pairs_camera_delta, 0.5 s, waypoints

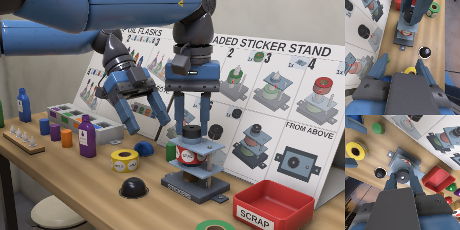R 36 23 733, 0 96 29, 100 3 -8, 34. L -49 17 830, 45 86 -25, -73 20 -65, 74. Camera 357, 0 -96 -29

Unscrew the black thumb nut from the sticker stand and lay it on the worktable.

R: position x=+0 y=-1 z=+0 rotation rx=+0.1 ry=-61.6 rz=-18.9 grip=-10 | L: position x=+0 y=+0 z=+0 grip=-1
